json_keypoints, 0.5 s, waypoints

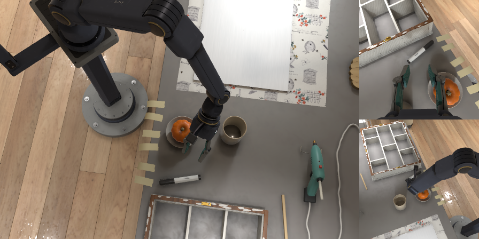R 576 59 105, 28 -55 -79, -92 -38 -7, 45. Camera 726 -106 1255, -22 16 -96, 61 80 0
{"arm": {"points": [542.5, 124.4, 199.4, 606.2, 70.9, 107.2, 546.6, 46.3, 102.8]}}

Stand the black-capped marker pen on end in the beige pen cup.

{"arm": {"points": [630.5, 104.3, 186.7, 652.6, 36.9, 84.6, 589.0, 48.5, 83.7]}}
